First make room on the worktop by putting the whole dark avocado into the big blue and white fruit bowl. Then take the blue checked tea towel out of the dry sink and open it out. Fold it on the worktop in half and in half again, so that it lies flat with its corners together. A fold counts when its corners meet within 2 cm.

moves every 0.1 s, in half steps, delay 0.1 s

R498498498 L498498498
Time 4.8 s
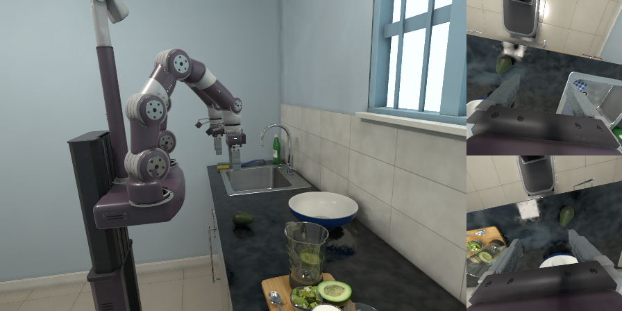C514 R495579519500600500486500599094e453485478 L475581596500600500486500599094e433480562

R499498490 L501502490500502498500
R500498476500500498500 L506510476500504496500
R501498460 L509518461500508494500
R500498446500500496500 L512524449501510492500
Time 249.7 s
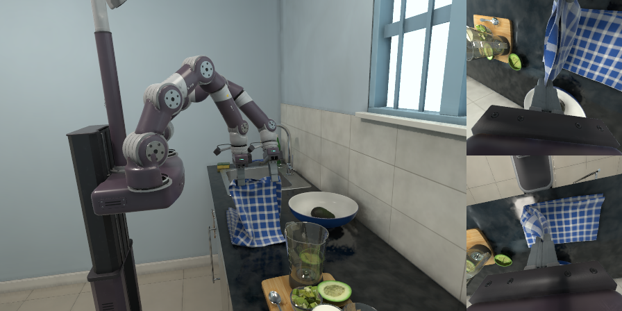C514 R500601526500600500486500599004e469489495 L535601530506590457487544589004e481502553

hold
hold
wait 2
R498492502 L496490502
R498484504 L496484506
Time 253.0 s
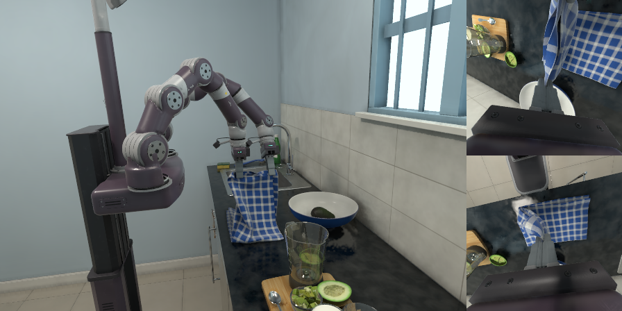C514 R499596537499600500488499599004e467490499 L533597540506590457487543589004e478499559

R501468464498506504500 L503472464
R501468464498506504500 L503476462
R503470462498508506500 L503476462
R503474460498508506500 L501476462
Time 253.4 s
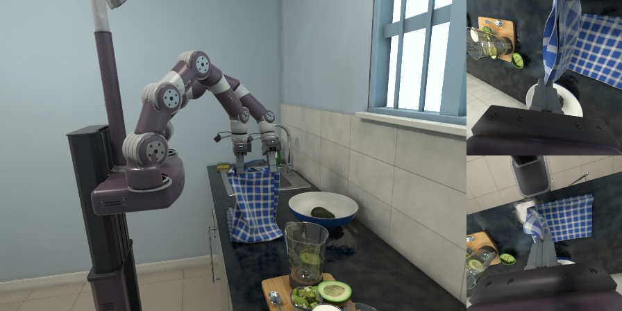C514 R500589529496600499493500600004e466485493 L534591533506590457487543589004e477496554

R503476458500508506500 L501478460
R506478456499510508500 L501478458
R506480456497510508500 L501482458
R504484456497510510500 L501486458
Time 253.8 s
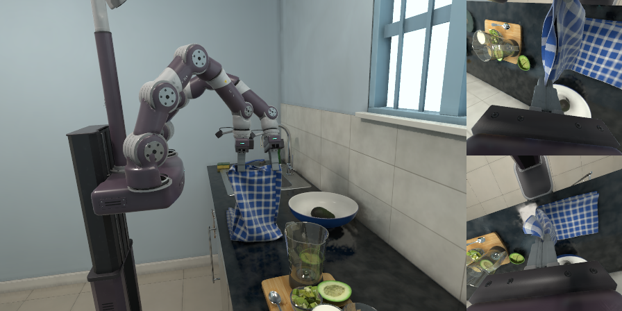C514 R501584520493600499498500600004e465481487 L535587524504590457486543589004e476495550

R504490456497510510500 L500490456
R506496456 L500494454
R506500454 L502496454
R506502456499506508500 L502498454
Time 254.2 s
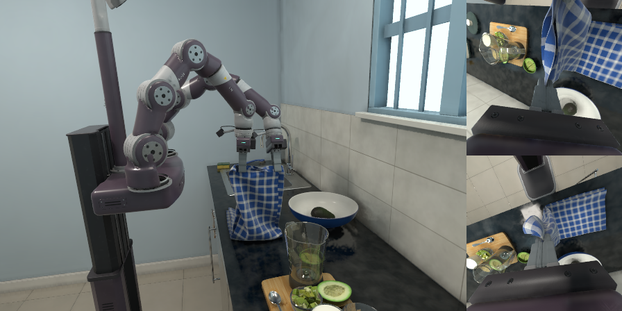C514 R502582511492600499501501600004e465479482 L536586514502590457486543589004e477495545

R503504460 L501500460
R503504466 L501502468
R504506476 L500502476
R503506484 L499502484
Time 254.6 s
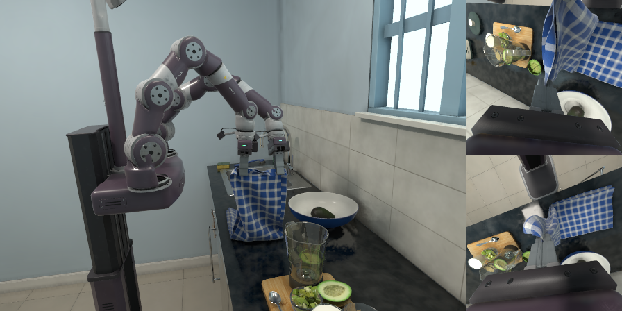C514 R503583502492600499501501600004e465478477 L537586506503590457486543589004e478496541

R503502492
hold
R500500500
L496498500
hold
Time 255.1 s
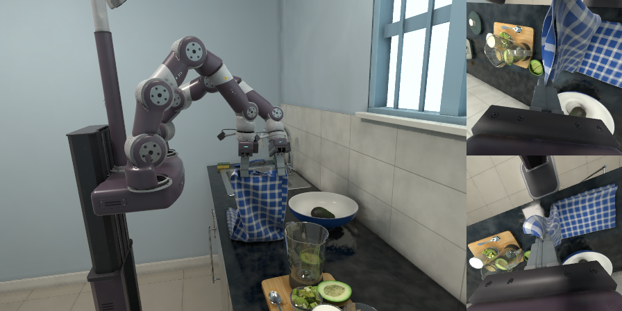C514 R503584501492600499501501600004e465478477 L537587505503590457486543589004e478497540

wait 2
R500500498500502506500 L496498500
R500500496500500502500 L498496498
R503500492500498498500 L499496494
R503500488500494496500 L499498492
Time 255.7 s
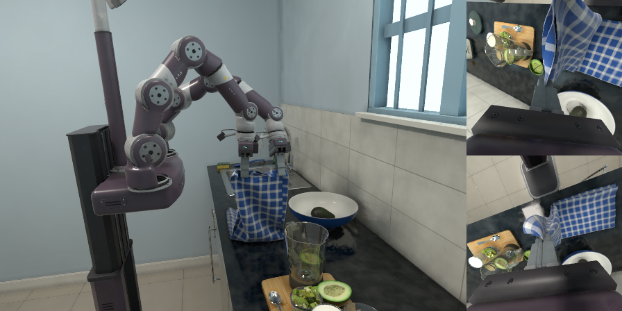C514 R503584500493600499500501600004e465477476 L538587504504590457487543589004e478497540

R503500482501492492500 L501496486
R504498476503490488500 L504496480
R504496472503490490500 L506494476
R503496468500492496500 L504494472
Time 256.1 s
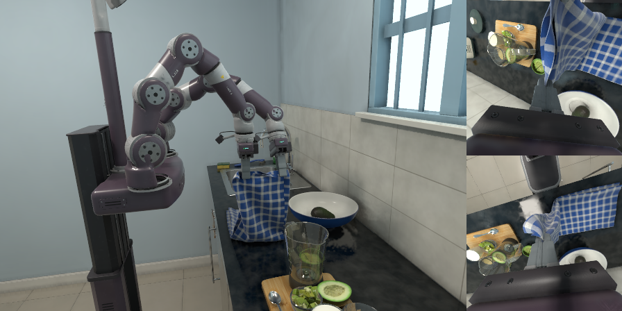C514 R505584496500600501493499600004e463476474 L539586501506590457487543589004e478497538

R505494462498494498500 L505494466
R507494458498496498500 L505494462
R505494462500496498500 L505492462
R503496468500496498500 L505494468
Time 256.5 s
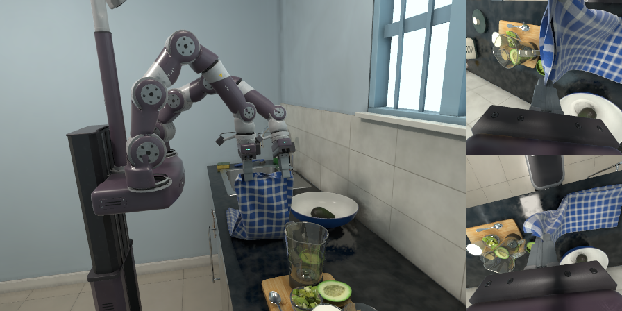C514 R507583488501600501488499599004e462475470 L540585493506590457487543589004e478499534

R502496474 L502494474
R501496482498498500500 L499496484
R499496492 L499496492
R498498498
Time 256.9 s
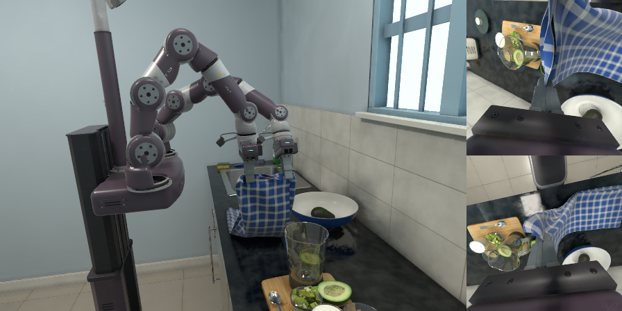C514 R507583482502600501486500599004e461474467 L541584488506590457487543589004e479500531

hold
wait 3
R496498502
R496498504 L496498504
hold
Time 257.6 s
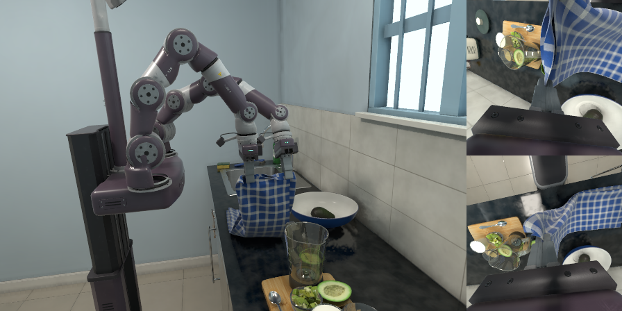C514 R507583482502600500486500599004e461474467 L541584488506590457487544589004e479500531

hold
hold
hold
R496504500 L496504500
R494510501 L494512500
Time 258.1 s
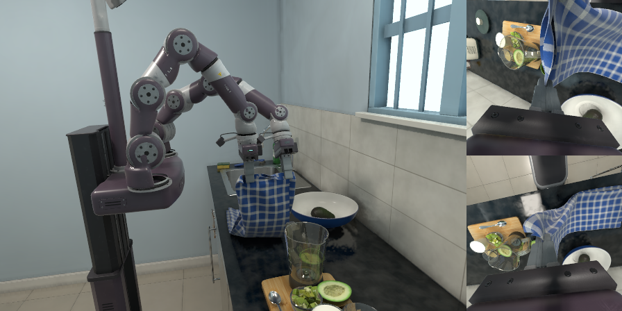C514 R507583482502600500486500599004e461474467 L541584488506590457487544589004e479500531

R492518503500502498500 L492518499
R490524503500504498500 L490520501
R487526507500506498500 L490522501
R487526511500506498500 L490522501
